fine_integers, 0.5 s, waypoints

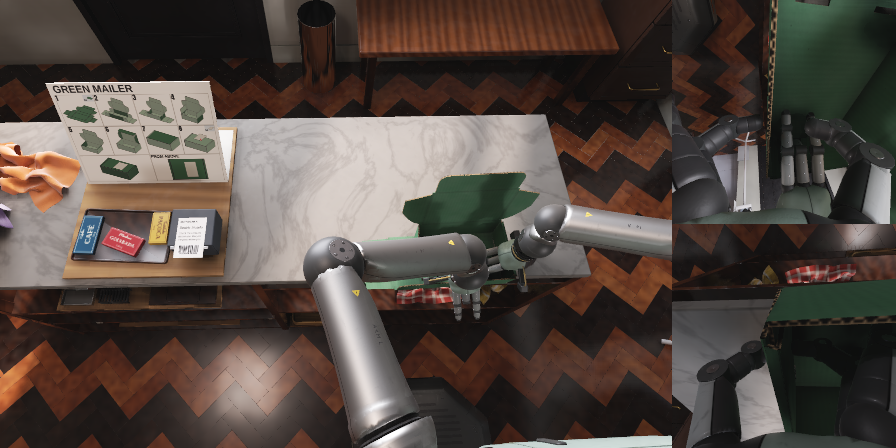R 526 -152 869, 9 -9 -99, 0 100 -9, 4, tips 0 -8 130, 23 91 138, 0 13 131, -23 81 143. L 483 -11 911, 21 -24 -95, 98 6 21, 39, tips 0 29 129, 23 -102 129, 0 -28 131, -23 -102 130. Base. Camera 200 338 1940, 40 -2 -92, -4 -100 1
52645,-15222,86947,-77,30534,-1354,397,0,-829,12984,2303,9126,13846,0,1338,13052,-2303,8060,14323,48345,-1113,91145,19581,20247,-332,3941,0,2937,12851,2303,-10232,12903,0,-2774,13063,-2303,-10227,12955,0,0,0

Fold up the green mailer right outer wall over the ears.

52432,-15261,85549,-54,30644,-2359,0,0,825,11609,2303,8821,14049,0,-1192,11242,-2303,7746,14497,48793,-985,91168,19587,20288,-396,3957,0,2925,12857,2303,-10239,12895,0,-2797,13070,-2303,-10262,12943,2,1,-2
